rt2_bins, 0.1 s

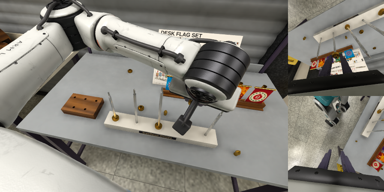R 300 -361 339, 0 1 -100, 87 50 0, 38. L 458 5 238, 58 -2 -82, 4 100 1, 31. Base. Head 25 48. Camera 141 34 560, 61 28 -74, 42 -91 0

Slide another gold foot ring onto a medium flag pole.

0 128 128 128 128 128 128 179 128 128 128 128 128 132 255 128 128 128 128 128
